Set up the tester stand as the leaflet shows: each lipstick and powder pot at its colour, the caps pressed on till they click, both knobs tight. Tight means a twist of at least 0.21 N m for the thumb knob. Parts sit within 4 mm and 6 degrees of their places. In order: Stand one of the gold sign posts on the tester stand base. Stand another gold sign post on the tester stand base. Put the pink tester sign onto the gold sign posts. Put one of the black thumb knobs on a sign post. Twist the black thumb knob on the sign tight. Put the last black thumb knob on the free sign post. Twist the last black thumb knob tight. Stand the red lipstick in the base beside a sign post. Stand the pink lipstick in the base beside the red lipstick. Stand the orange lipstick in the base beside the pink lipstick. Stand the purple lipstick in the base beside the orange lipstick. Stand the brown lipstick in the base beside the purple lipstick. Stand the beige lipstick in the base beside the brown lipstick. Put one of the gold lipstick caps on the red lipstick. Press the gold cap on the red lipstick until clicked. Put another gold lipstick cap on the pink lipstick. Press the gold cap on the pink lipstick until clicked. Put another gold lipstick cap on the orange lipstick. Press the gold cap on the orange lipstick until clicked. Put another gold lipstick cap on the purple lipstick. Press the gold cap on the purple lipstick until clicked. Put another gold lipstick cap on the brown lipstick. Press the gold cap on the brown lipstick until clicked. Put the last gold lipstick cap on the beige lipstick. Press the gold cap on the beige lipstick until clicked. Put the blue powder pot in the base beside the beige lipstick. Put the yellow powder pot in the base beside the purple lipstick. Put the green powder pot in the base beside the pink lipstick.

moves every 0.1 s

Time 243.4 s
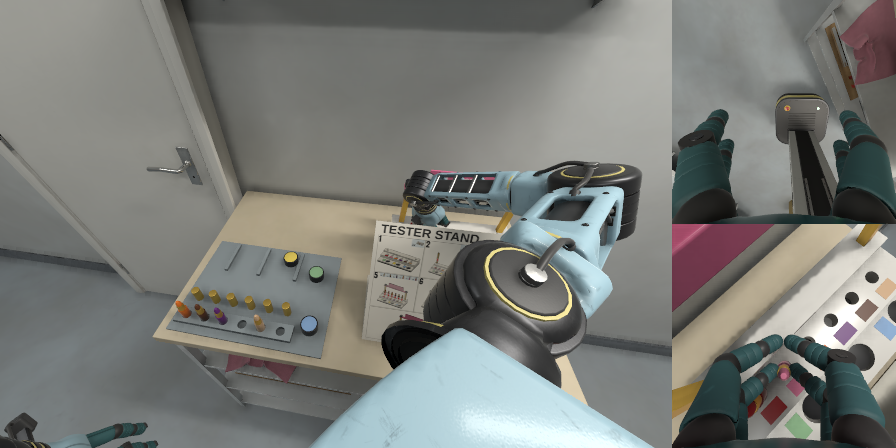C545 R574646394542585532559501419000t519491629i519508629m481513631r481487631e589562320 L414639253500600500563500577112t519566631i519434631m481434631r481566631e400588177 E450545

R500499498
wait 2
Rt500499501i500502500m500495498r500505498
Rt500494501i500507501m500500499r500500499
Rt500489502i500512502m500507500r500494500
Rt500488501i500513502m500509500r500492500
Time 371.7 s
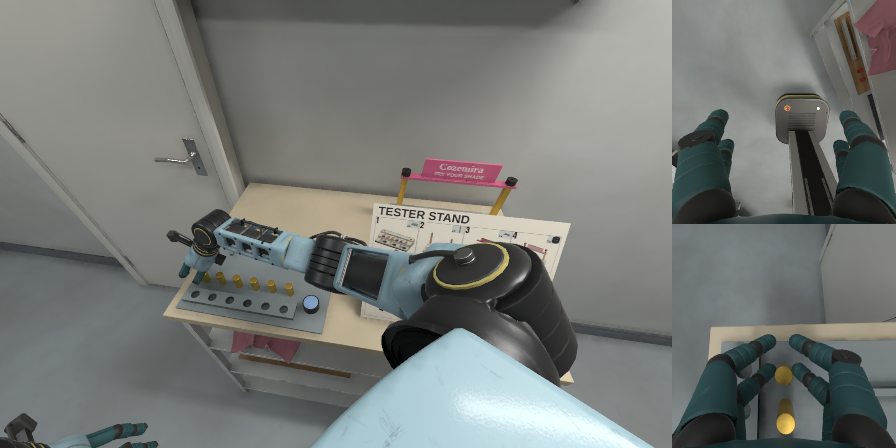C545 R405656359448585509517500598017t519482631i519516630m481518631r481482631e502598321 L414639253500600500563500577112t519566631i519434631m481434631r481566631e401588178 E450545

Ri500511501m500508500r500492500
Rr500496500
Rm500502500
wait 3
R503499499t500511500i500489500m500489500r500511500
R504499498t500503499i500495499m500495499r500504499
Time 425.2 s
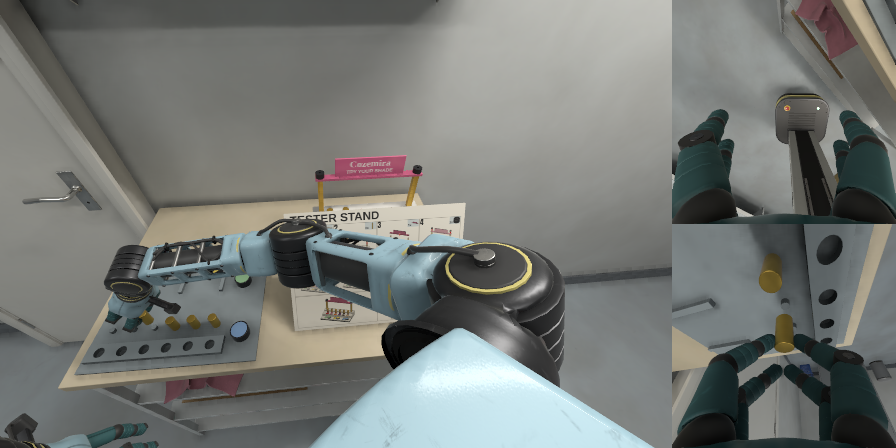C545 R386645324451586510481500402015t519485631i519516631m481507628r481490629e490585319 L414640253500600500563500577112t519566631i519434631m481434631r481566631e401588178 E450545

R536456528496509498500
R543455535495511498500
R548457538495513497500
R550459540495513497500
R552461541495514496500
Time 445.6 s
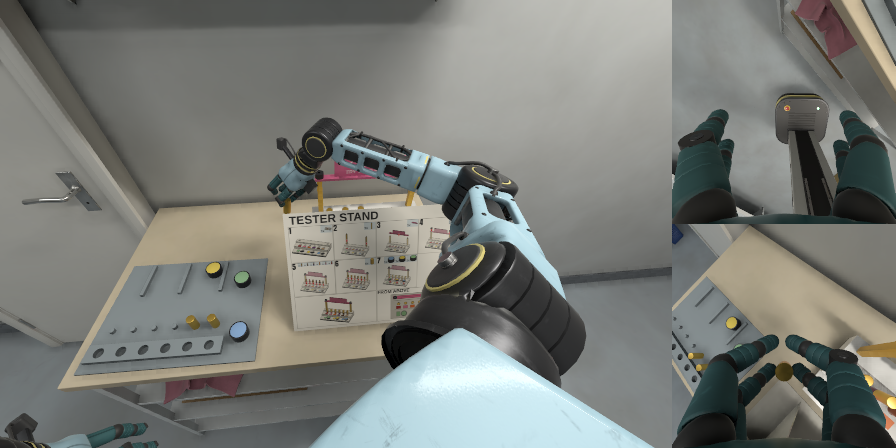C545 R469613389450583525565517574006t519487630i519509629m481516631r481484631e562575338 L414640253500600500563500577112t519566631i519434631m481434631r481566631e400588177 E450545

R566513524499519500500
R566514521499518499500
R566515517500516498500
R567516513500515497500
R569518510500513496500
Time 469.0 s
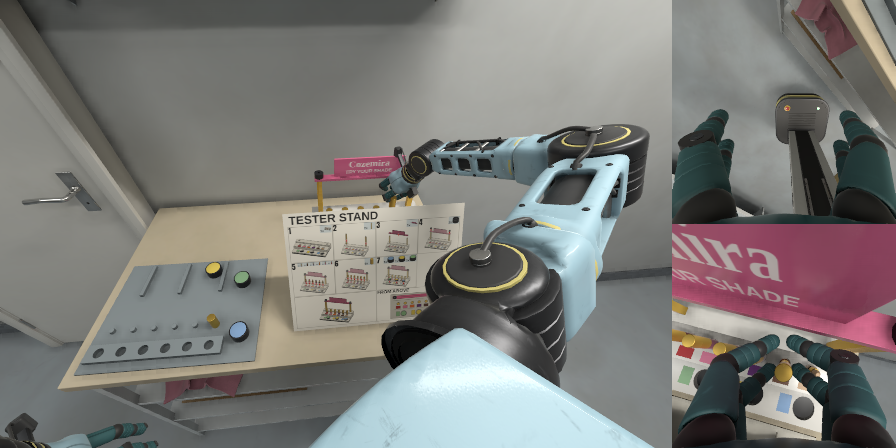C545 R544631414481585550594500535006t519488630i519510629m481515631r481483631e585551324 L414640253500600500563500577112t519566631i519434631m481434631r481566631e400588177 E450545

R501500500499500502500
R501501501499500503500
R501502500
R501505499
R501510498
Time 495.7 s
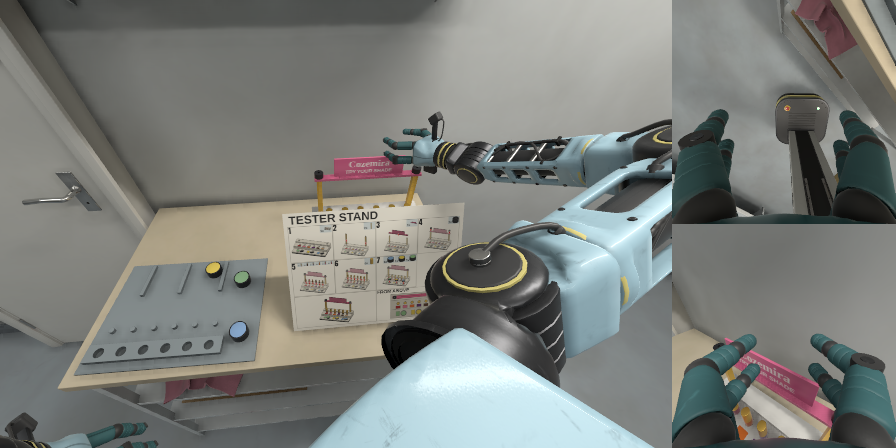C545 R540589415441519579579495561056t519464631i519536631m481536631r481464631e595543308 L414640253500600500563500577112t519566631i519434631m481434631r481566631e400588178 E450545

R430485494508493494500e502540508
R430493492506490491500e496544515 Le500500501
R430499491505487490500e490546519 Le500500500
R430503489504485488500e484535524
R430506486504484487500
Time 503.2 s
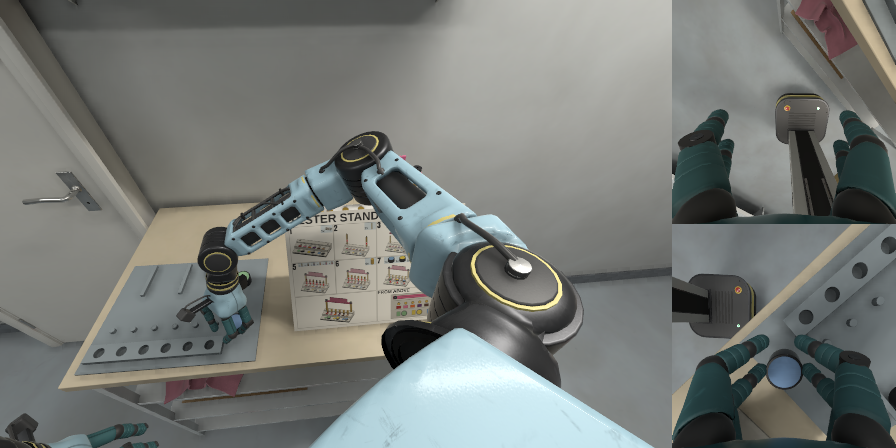C545 R440650316485597479419500559025t519477630i519518629m481528631r481473631e516563343 L414640253500600500563500577112t519566631i519434631m481434631r481566631e401588178 E450545

R501486499
hold
hold
hold
hold
B499499503
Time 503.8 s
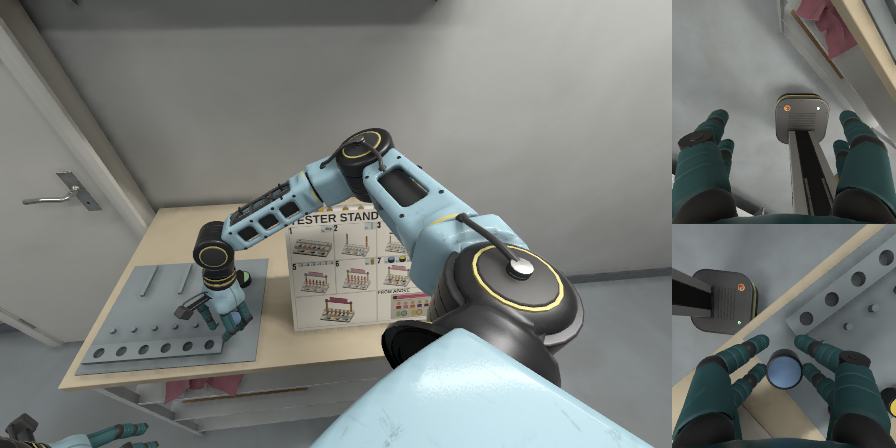C545 R440647316486597478416500554025t519477630i519518629m481528631r481473631e516562343 L414640253500600500563500577112t519566631i519434631m481434631r481566631e401588178 E450545

B497494513
B493488528
B490482544
R503499500 B487476556
B486472566
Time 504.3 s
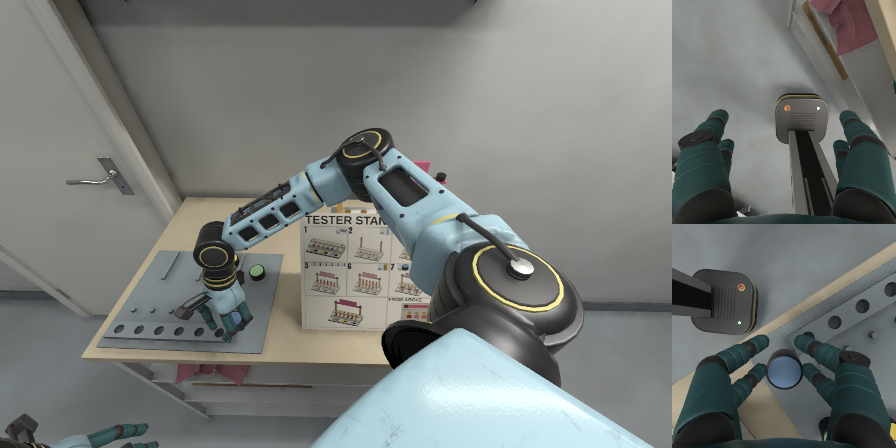C545 R440647316487597478416500554025t519477630i519518629m481528631r481473631e518562343 L415640253500600500563500577112t519566631i519434631m481434631r481566631e399588180 E450545

B484469573
B484467576
B484467576
B484469573
B485472567
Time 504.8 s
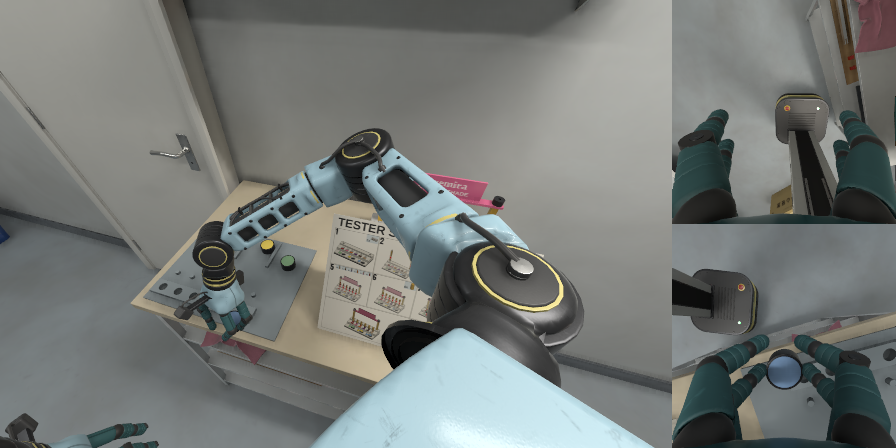C545 R440647316486597478416500554025t519477630i519518629m481528631r481473631e517562342 L414640253500600500563500577112t519566631i519434631m481434631r481566631e398588180 E450545

B487476557
B490481544
B493487530
B497494515
hold
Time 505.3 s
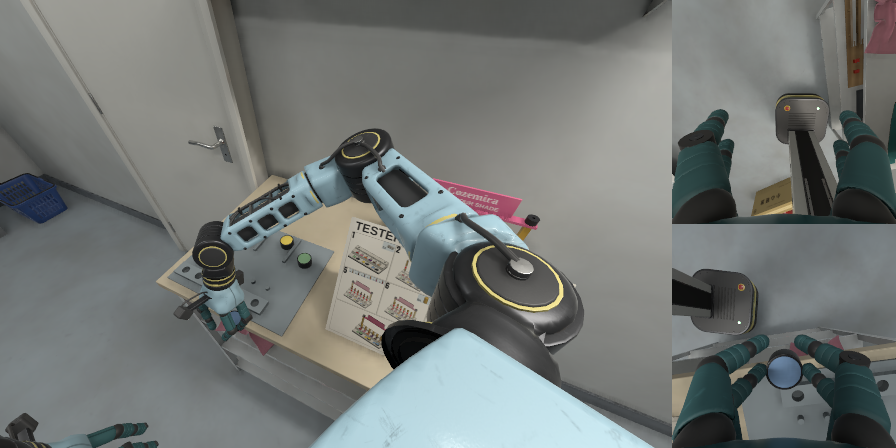C545 R440647316486597478416500554025t519477630i519518629m481528631r481473631e515562343 L414640253500600500563500577112t519566631i519434631m481434631r481566631e400588177 E450545

hold
hold
hold
hold
hold
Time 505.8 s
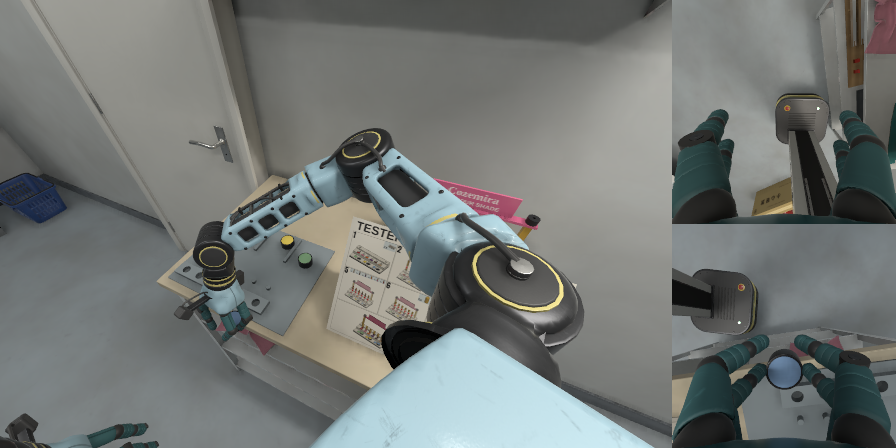C545 R440647316486597478416500554025t519477630i519518629m481528631r481473631e516562343 L414640253500600500563500577112t519566631i519434631m481434631r481566631e401588178 E450545

hold
hold
R507500508499498501500
R515500518498496502500
R526501533497492504500
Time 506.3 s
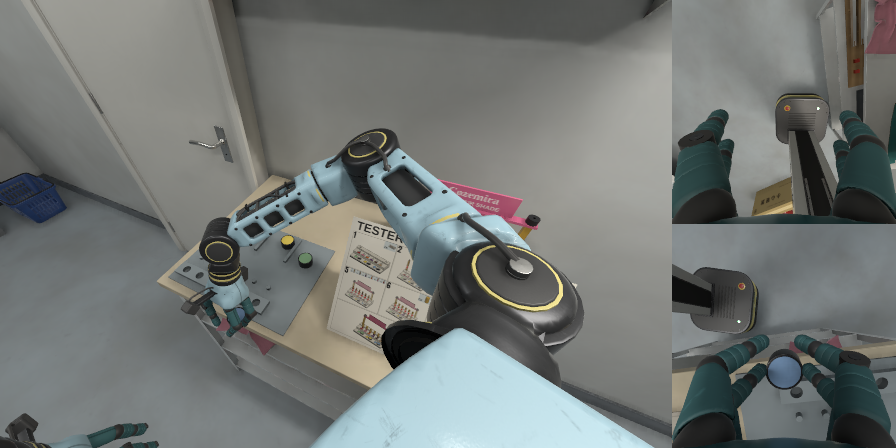C545 R443647320486596476414500552025t519477630i519518629m481528631r481473631e519562344 L414640253500600500563500577112t519566631i519434631m481434631r481566631e401588178 E450545

R535501544496489505500
R541502553495487506500
R544502556495487506500e542504503
R547503556495489505500e537502501
R550503554496490504500
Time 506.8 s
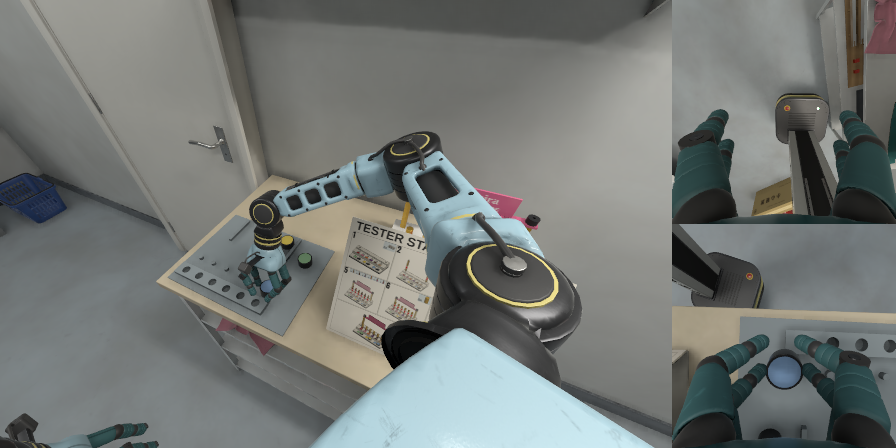C545 R459648341483593467407496537025t519477630i519518629m481528631r481473631e535564346 L414640253500600500563500577112t519566631i519434631m481434631r481566631e400588177 E450545

R553504551496493503500
R555504548497495502500
R558505544497497501500
R560506541498499499500
R563506536
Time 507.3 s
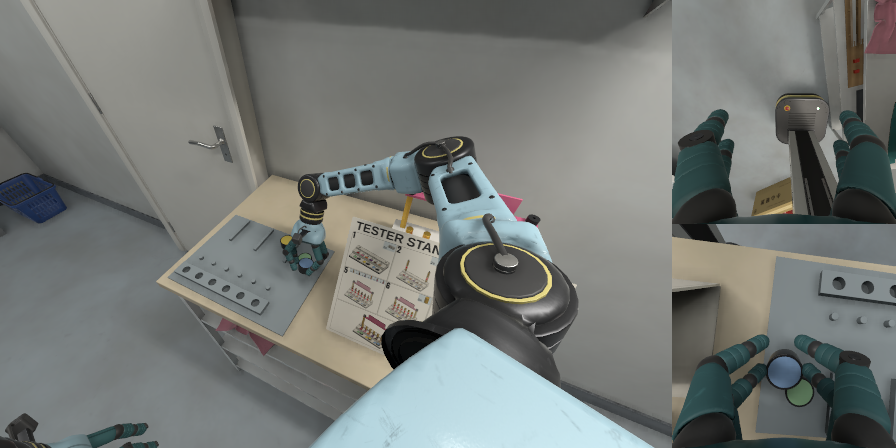C545 R479650359482591462405495531025t519477630i519518629m481528631r481473631e548566344 L414640253500600500563500577112t519566631i519434631m481434631r481566631e400588177 E450545

R565505531499502498500e524496495
R568503522499503498500
R571501513499504498500
R572499503500504498500
R573498495500504498500
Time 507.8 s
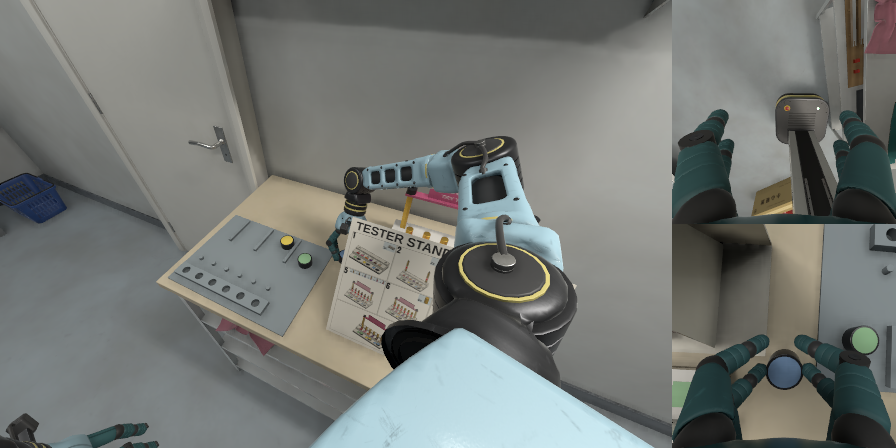C545 R510652368482591461407497536025t519477630i519518629m481528631r481473631e562563340 L414640253500600500563500577112t519566631i519434631m481434631r481566631e400588177 E450545

R572496488501504498500
R571495482501504498500
R569493477
R568493473500503498500e543485464
R567493470500504499500e541485460
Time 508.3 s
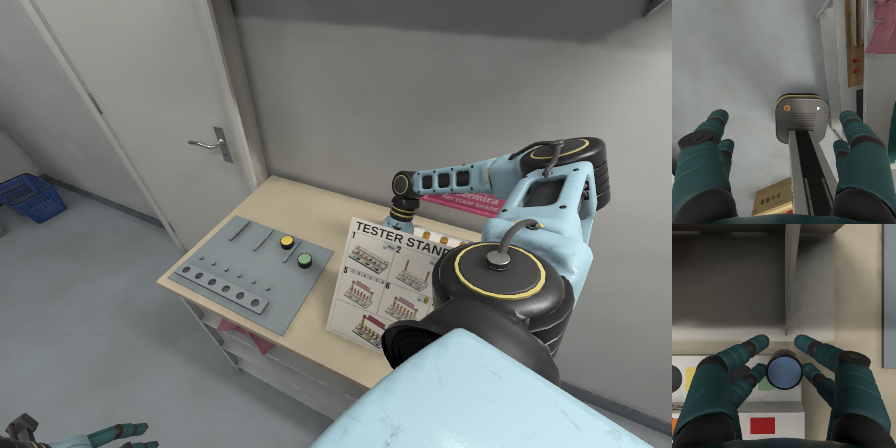C545 R539650361482592464409498541025t519477630i519518629m481528631r481473631e582557328 L414640253500600500563500577112t519566631i519434631m481434631r481566631e400588177 E450545

R567493469501504499500e538487457
R567494469501505499500
R567496469502505498500
R568499470502506497500
R568500472503507497500
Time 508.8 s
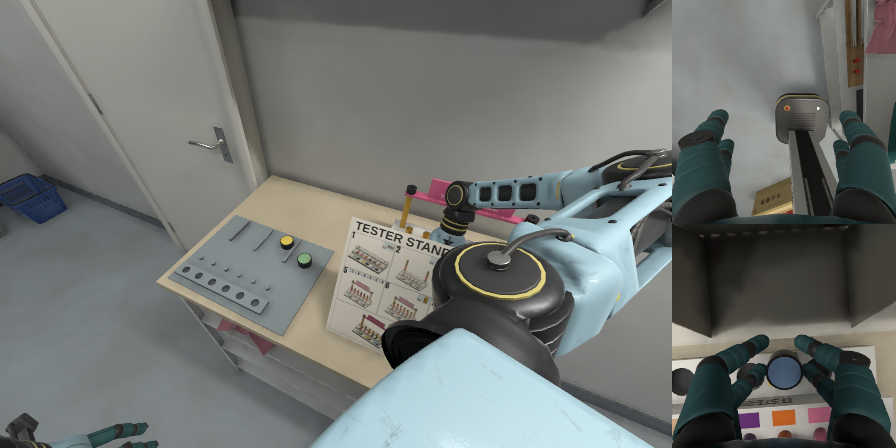C545 R567648349481593468412499548025t519477630i519518629m481528631r481473631e595551310 L414640253500600500563500577112t519566631i519434631m481434631r481566631e400588178 E450545

R569503474503508497500
R569505475504509496500
R568509477505510496500e510497470
R564511480505510495500e509503472
R553511484505509496500e507507480
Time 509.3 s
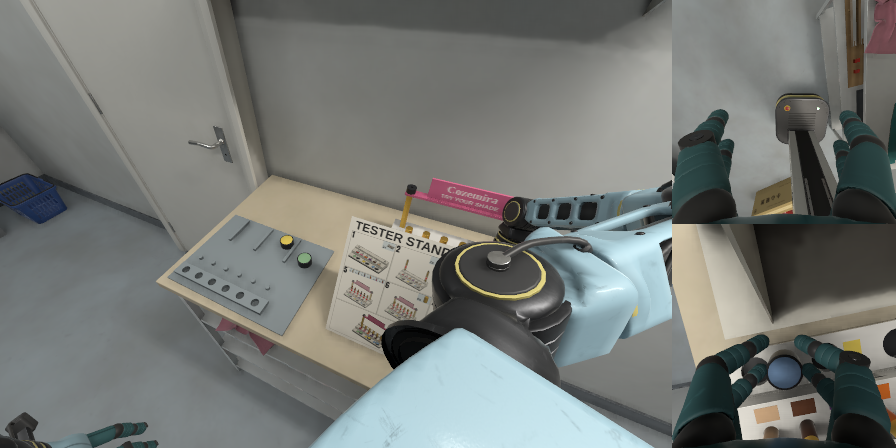C545 R595652340482595476419499559025t519477630i519518629m481528631r481473631e601548297 L414640253500600500563500577112t519566631i519434631m481434631r481566631e400588178 E450545

R540509489504507496500
R525506493
R513503496
R505500498501501499500
R501500499
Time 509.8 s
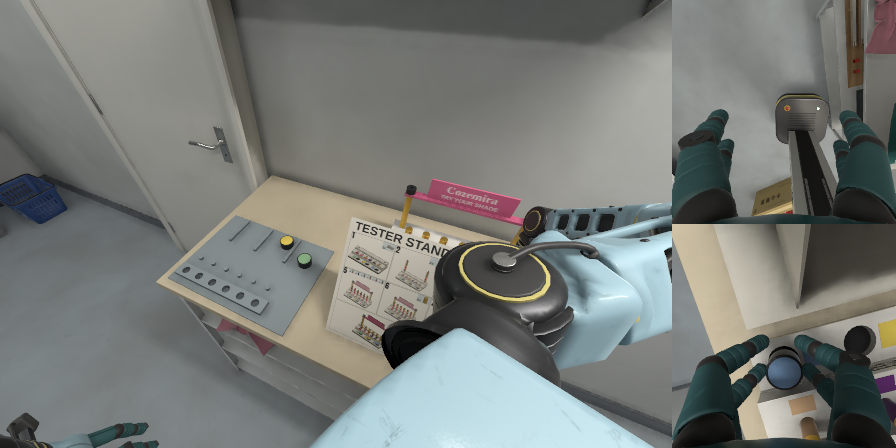C545 R603654338483597480422500563025t519477630i519518629m481528631r481473631e602550293 L414640253500600500563500577112t519566631i519434631m481434631r481566631e400588178 E450545

R500499499
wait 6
R499499498
hold
hold
R499499499
hold
hold
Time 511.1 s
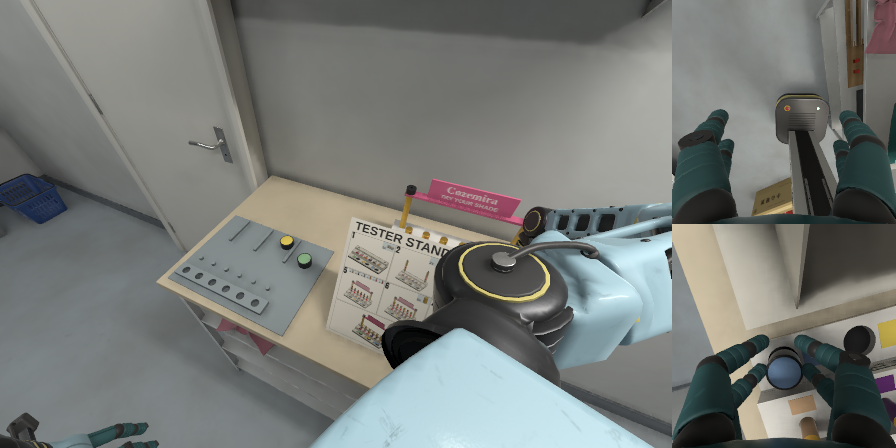C545 R603654338483597480422500563025t519477630i519518629m481528631r481473631e602550293 L414640253500600500563500577112t519566631i519434631m481434631r481566631e400588178 E450545

R499500498500500499500
R499502498
R499506498
R500510498500500499500
R500512499
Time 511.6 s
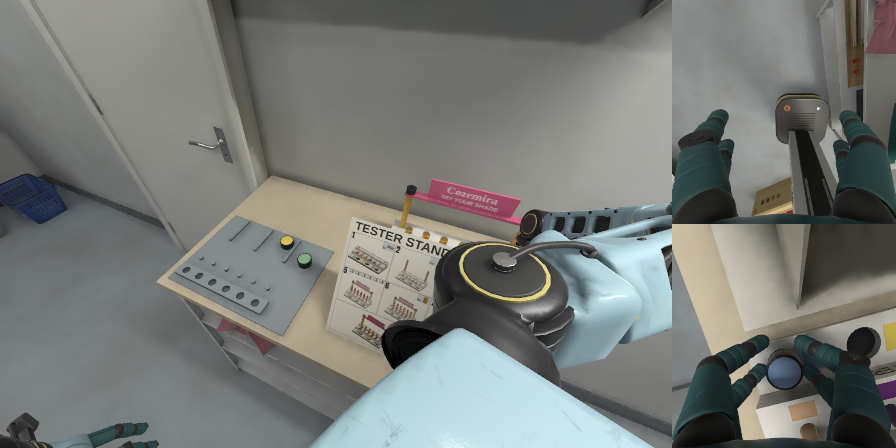C545 R603657338485597480422501563025t519477630i519518629m481528631r481473631e602551294 L414640253500600500563500577112t519566631i519434631m481434631r481566631e400588178 E450545

R500510499
R500506499
R500502499500500500500
hold
hold
hold
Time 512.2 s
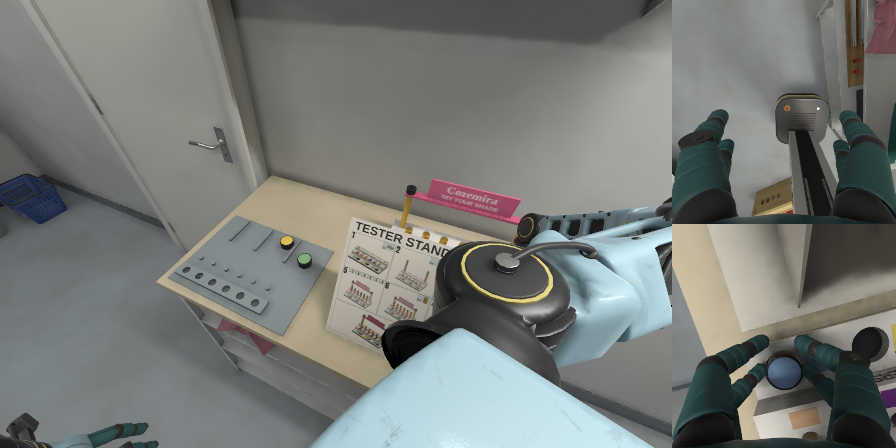C545 R603659338485597480422501563025t519477630i519518629m481528631r481473631e602552295 L414640253500600500563500577112t519566631i519434631m481434631r481566631e400588178 E450545

Rt500499500i500502500m500492498r500508498
Rt500494501i500508502m500499500r500501500
Rt500489501i500515502m500506500r500494500
Rt500488501i500516502m500508500r500491500
Rm500508500r500491500
Rm500505500r500494500
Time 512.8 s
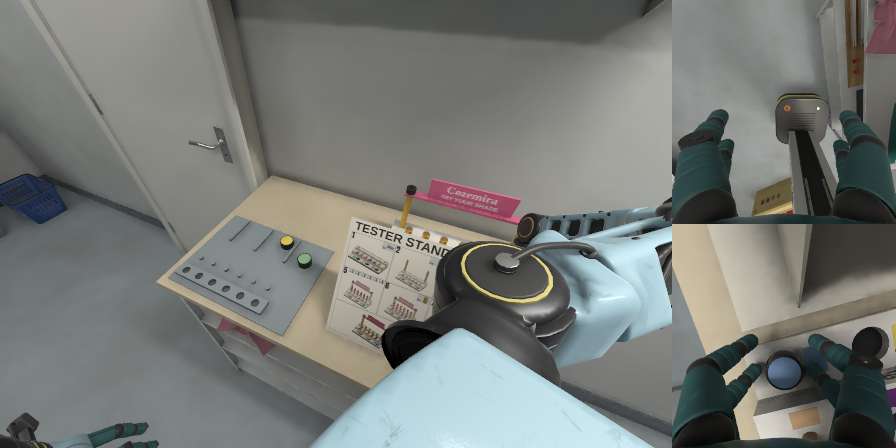C545 R603659338485597480422501563053t519465631i519534631m481535631r481465631e601552295 L414640253500600500563500577112t519566631i519434631m481434631r481566631e400588178 E450545

Rr500498500
hold
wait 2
R501491500
R502483502
R501476504
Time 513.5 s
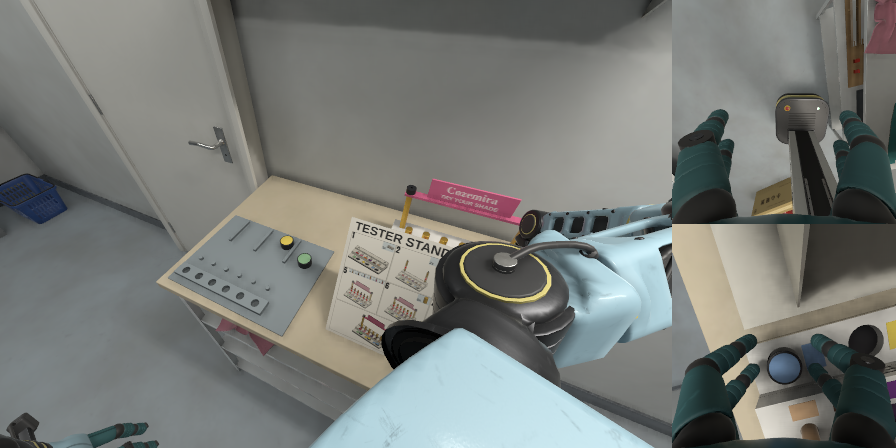C545 R603656339485597480423501563055t519464631i519536631m481536631r481464631e602551294 L414640253500600500563500577112t519566631i519434631m481434631r481566631e400588178 E450545

R497476506500501501500
R486480509499502502500
R472487512499504504500
R455493516499505506500
R444498519499506507500
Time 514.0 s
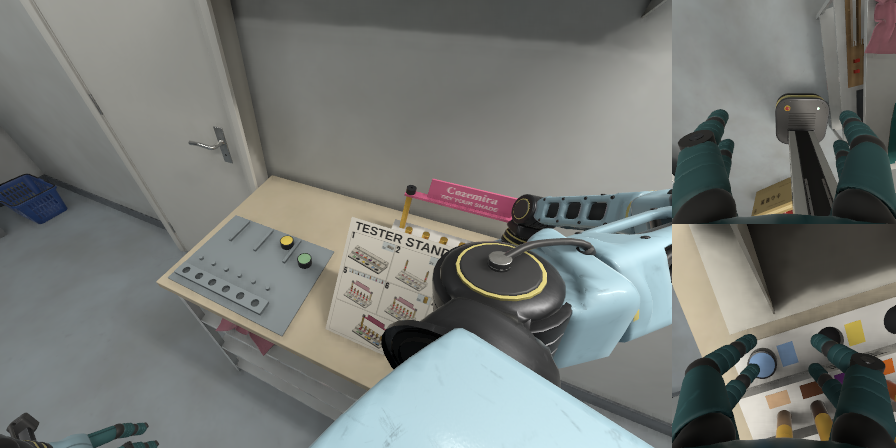C545 R593650344480596480425498567055t519464631i519536631m481536631r481464631e601548295 L414640253500600500563500577112t519566631i519434631m481434631r481566631e400588178 E450545

R437502521498507508500
R434504521498508509500
R434505522499508508500
R434504522499508508500
R434504524500508507500
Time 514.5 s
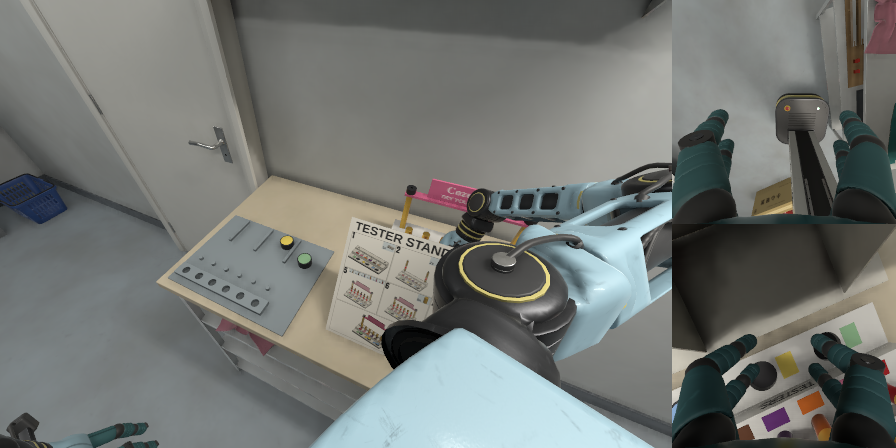C545 R566651353468592480433493574055t519464631i519536631m481536631r481464631e598552305 L414640253500600500563500577112t519566631i519434631m481434631r481566631e400588178 E450545

R435503525500509506500
R435502527501509506500
R436501527501510505500
R437500528501510504500
R437499529501510503500
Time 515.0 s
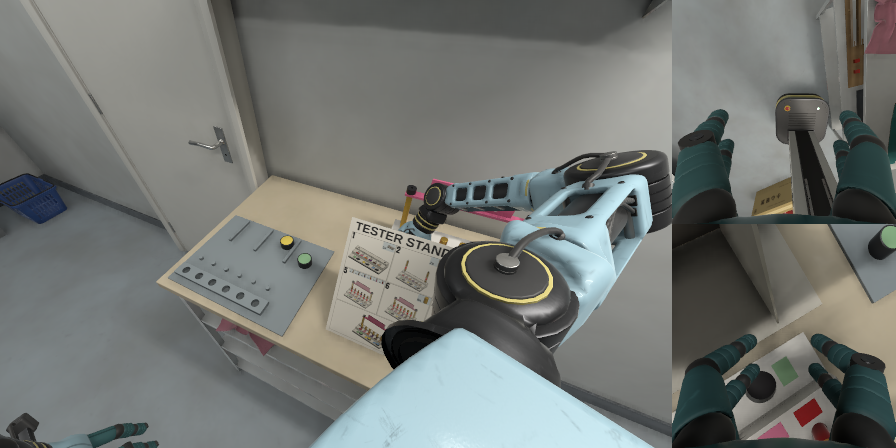C545 R542653363460590484443489582055t519464631i519536631m481536631r481464631e591556317 L414640253500600500563500577112t519566631i519434631m481434631r481566631e400588178 E450545

R436498529501510502500
R435498528501510502500
R434498525501510500500
R433497523500511499500
R432496520499511497500
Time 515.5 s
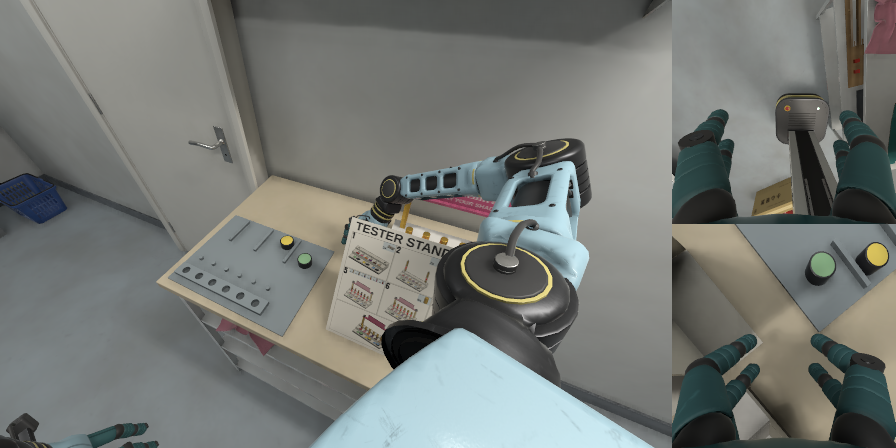C545 R513652376457590490457489589055t519464631i519536631m481536631r481464631e578559331 L414640253500600500563500577112t519566631i519434631m481434631r481566631e400588177 E450545

R432495518499511496500
R431495516498511494500
R431494515498512493500e446506526
R430494516498513492500e438504524
R431493517498514492500e433501520
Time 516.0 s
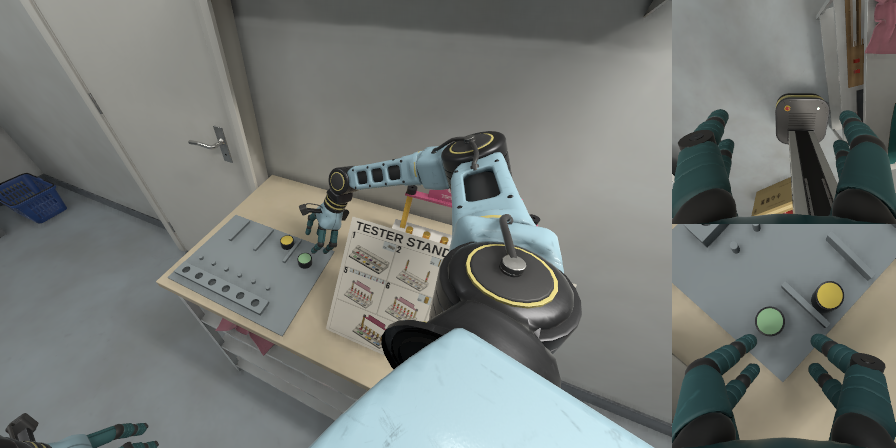C545 R487651382463593492469496595055t519464631i519536631m481536631r481464631e558562342 L414640253500600500563500577112t519566631i519434631m481434631r481566631e400588177 E450545

R433492520499515491500
R438491521499515491500
R450492520501514492500
R463494516501511494500
R479496510502507497500
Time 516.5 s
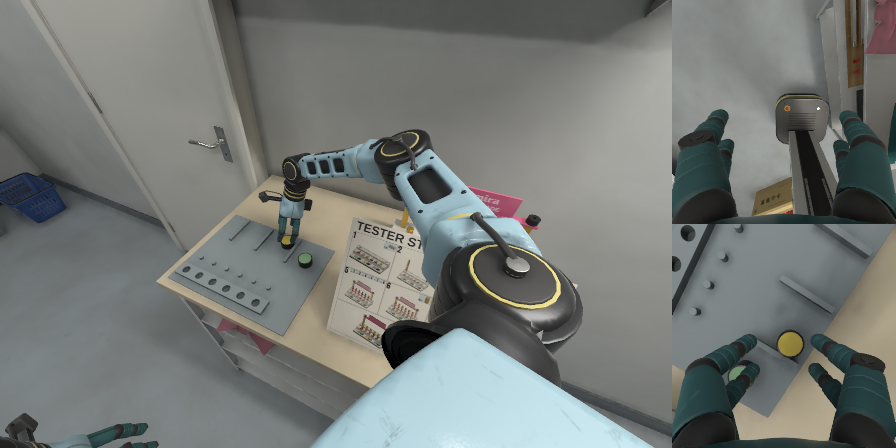C545 R463648391473596496489501599055t519464631i519536631m481536631r481464631e532564346 L414640253500600500563500577112t519566631i519434631m481434631r481566631e401588177 E450545

R490497505
R497498502501502499500
hold
hold
R501499499501500500500
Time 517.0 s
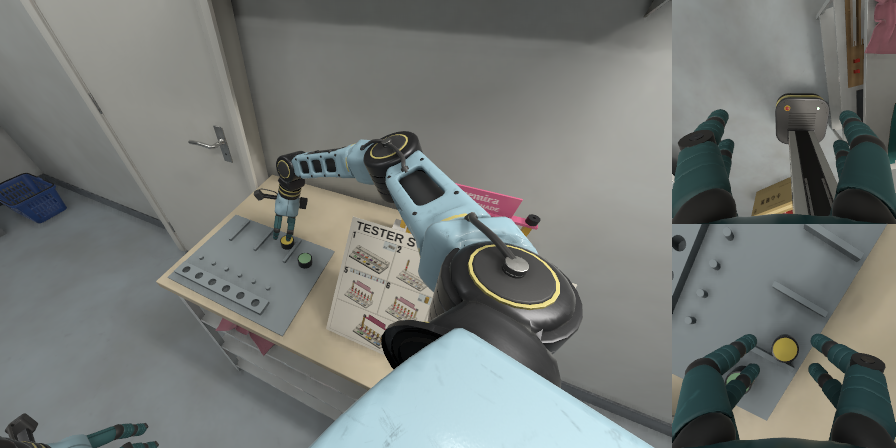C545 R461647392474597498492500600055t519464631i519536631m481536631r481464631e527564345 L414640253500600500563500577112t519566631i519434631m481434631r481566631e400588177 E450545

hold
hold
hold
R497511498
R493523498
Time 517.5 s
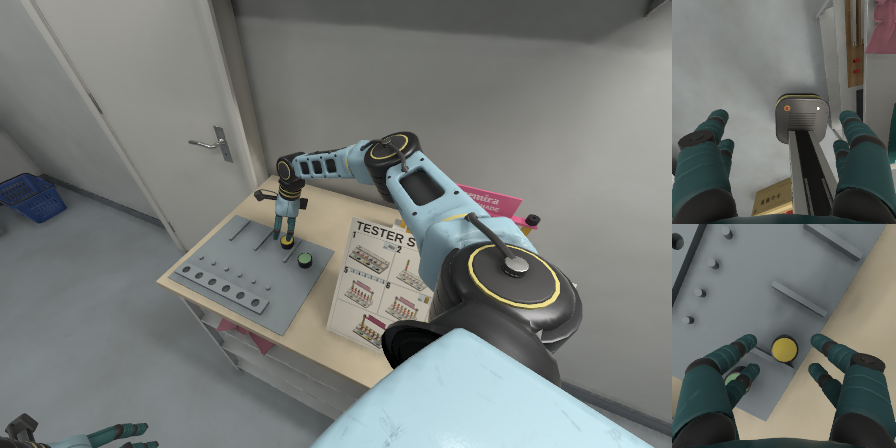C545 R461649392474597498492500600055t519464631i519536631m481536631r481464631e528564345 L414640253500600500563500577112t519566631i519434631m481434631r481566631e400588177 E450545

R491529498
R493527499
R495520498
R497515498
hold
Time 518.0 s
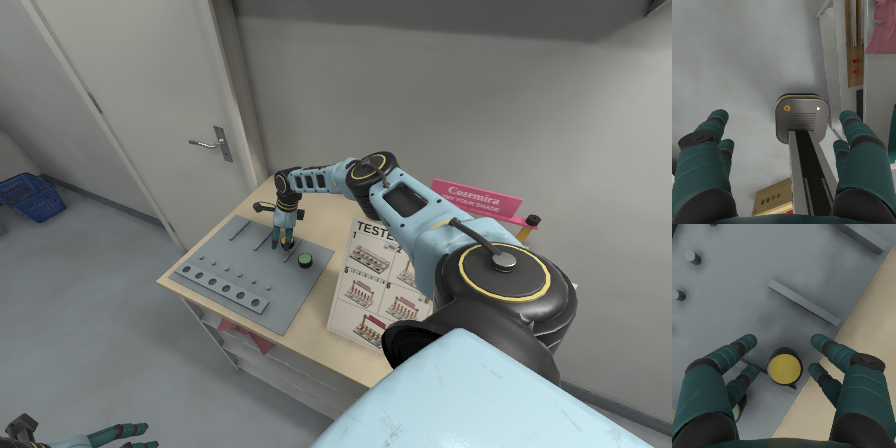C545 R458659392474597498492500600055t519464631i519536631m481536631r481464631e520572342 L414640253500600500563500577112t519566631i519434631m481434631r481566631e401588177 E450545

R499504499
hold
hold
hold
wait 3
R502498498
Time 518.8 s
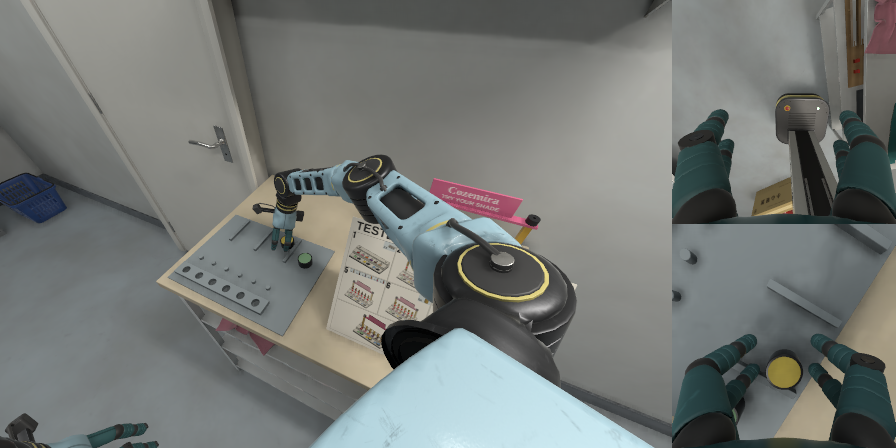C545 R458660392474597498492500600055t519464631i519536631m481536631r481464631e519573342 L414640253500600500563500577112t519566631i519434631m481434631r481566631e401588177 E450545

hold
hold
hold
hold
R501500498t500511500i500489500m500488500r500512500
Rt500503500i500495500m500495500r500505500
